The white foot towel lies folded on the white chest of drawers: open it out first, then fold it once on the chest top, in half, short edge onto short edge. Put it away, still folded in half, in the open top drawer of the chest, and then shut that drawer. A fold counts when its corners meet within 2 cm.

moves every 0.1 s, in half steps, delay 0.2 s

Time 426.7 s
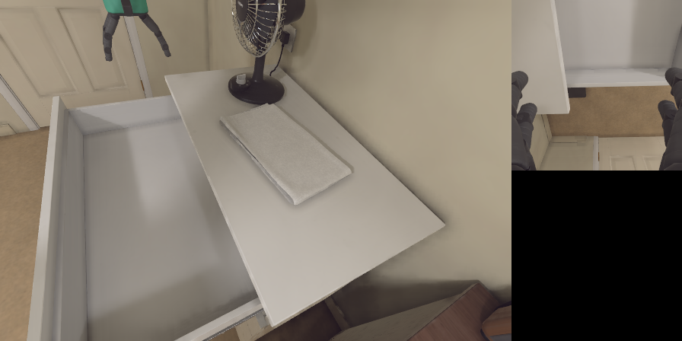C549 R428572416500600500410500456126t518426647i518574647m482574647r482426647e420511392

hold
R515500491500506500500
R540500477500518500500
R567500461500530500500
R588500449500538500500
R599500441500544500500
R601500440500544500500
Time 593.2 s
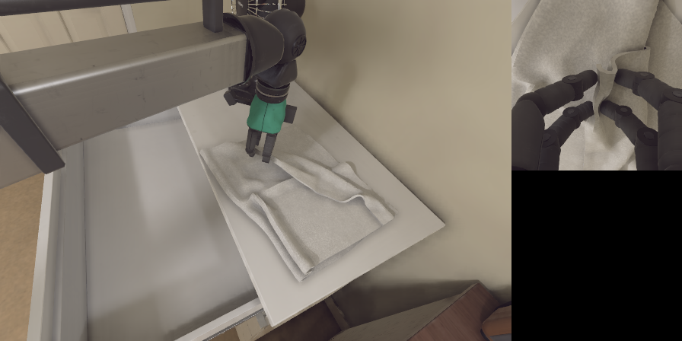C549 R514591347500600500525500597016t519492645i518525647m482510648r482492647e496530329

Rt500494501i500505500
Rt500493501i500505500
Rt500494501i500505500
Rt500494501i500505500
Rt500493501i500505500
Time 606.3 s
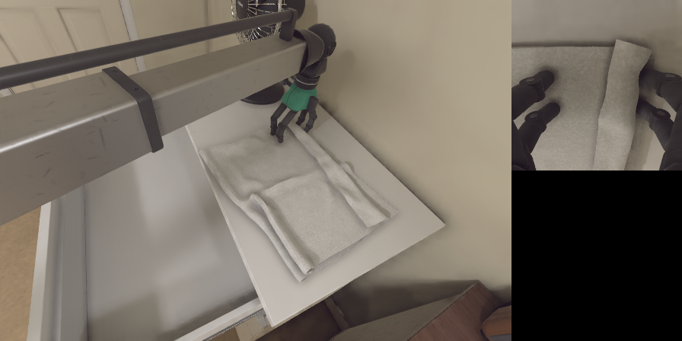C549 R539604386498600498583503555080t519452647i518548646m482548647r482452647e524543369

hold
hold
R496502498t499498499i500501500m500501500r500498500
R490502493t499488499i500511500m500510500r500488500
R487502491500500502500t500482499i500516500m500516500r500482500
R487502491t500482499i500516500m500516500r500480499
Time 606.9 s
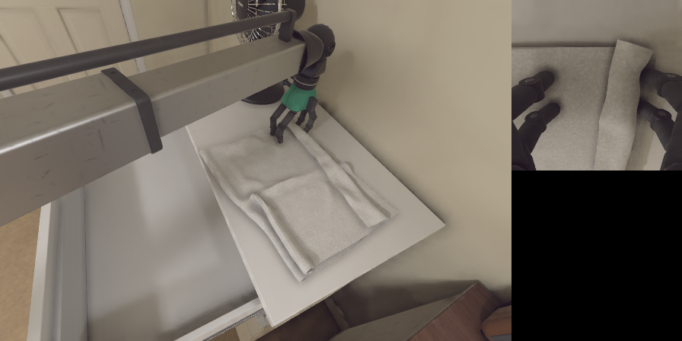C549 R538605386498600499583503556086t518450646i518551646m482551646r482452647e523543368

R492502495t500487498i500514499m500514499r500482497
Rt500492499i500510499m500511499r500488498
Rr500492498
Rt501499500i500503499r500497499
Rt501507502i500501500m500501500r500501501
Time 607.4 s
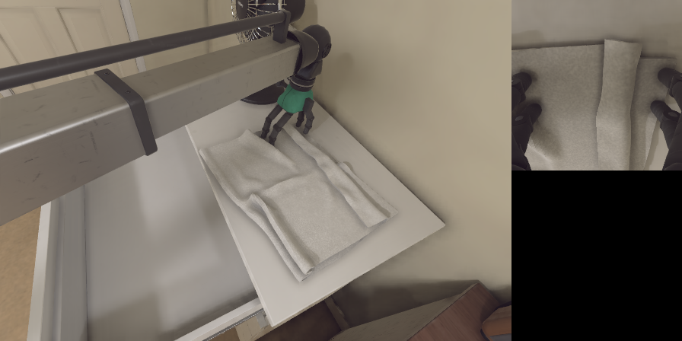C549 R536605384498600499583502556123t518429645i518568646m482567646r482430645e521543367

Rt500514502i500492502m500492502r500511503
Rt500518502i500485503m500485503r500517504
Rt500515501i500483503m500483503r500518503
Rt500510501
Ri500490502m500489502
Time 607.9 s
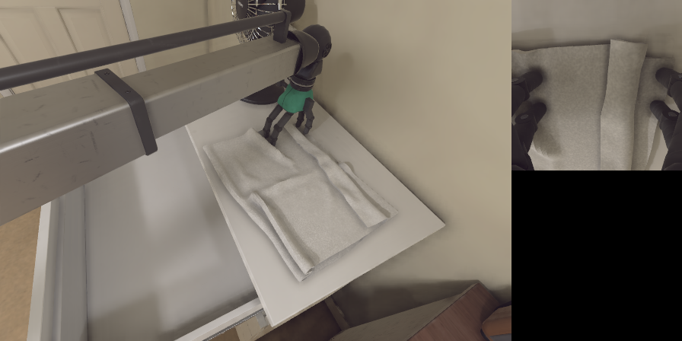C549 R536604384498600499583502556099t518445647i518560648m482561648r482441648e521543367

Ri500491501m500490501r500507501
Ri500493501m500492501r500506501
Rt500501500i500497500m500495500r500503500
Ri500497500
R500500502t500500499i500499499m500499499r500500499
R500486500i500500499e504484502
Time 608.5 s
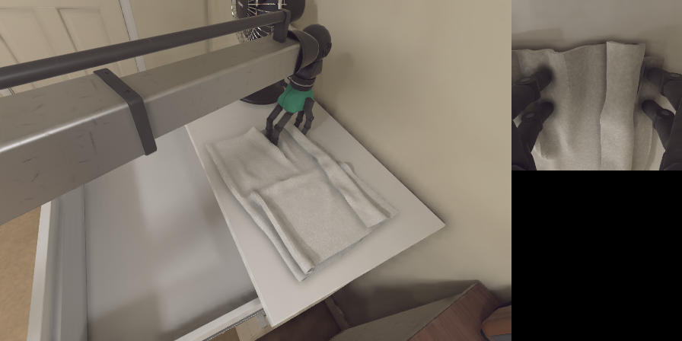C549 R536604384498600499583502556092t518449647i518556648m482556648r482444648e521543367

R500468500e504466502
R500454500e504458502
R500452500t500489500i500506499m500507499r500494499e504456502
R500500500e500492500
Rt500492500i500505500m500506500e500520500
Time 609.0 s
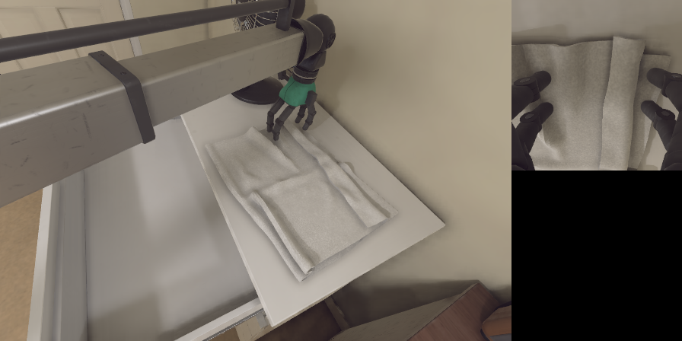C549 R536597385497600499583503556092t518448647i518556647m482555647r482444647e521534367

hold
Rt500499500
Rr500499500
hold
R500494500
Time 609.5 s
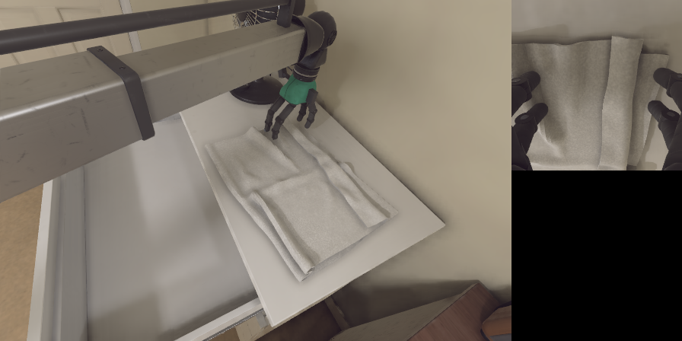C549 R536598384497600498583503556109t518438647i518562647m482562647r482439646e521537367

R500482500e500482500
R500470500e500470500
R500466500e500466500
R500476500e500476500
hold
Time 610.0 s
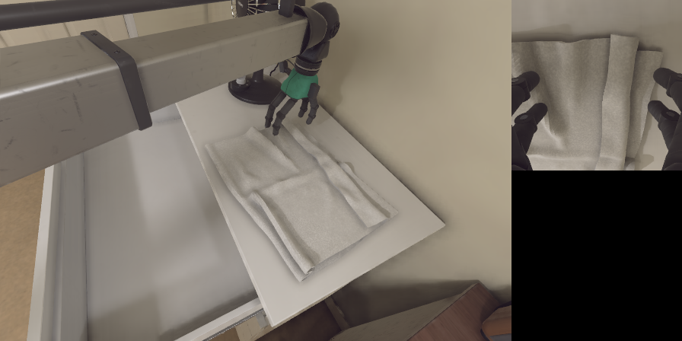C549 R536593384497600498583503556109t518438647i518562647m482562647r482438646e521531367

hold
hold
hold
R516500477t500504500i500497500m500497500r500504500
R536500453t500512500i500488500m500489500r500512500
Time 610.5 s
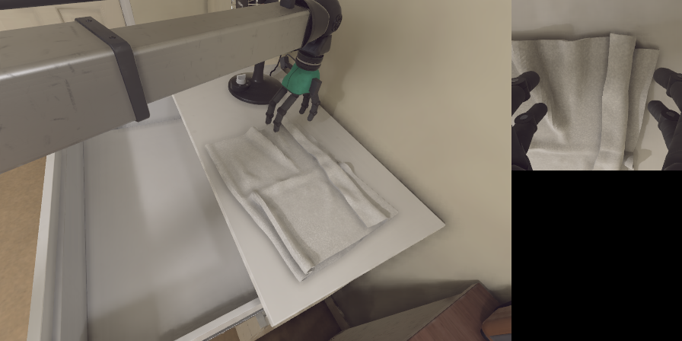C549 R536592384497600498583503556109t518438647i518562647m482562647r482438646e521530367

R552500430t500512500m500489500r500513500
R563500415i500490500m500489500r500505500
R568500405t500504500m500496500r500504500
R568500405t500495500i500498500r500503500
R567500407t500498500i500492500m500493500r500511500
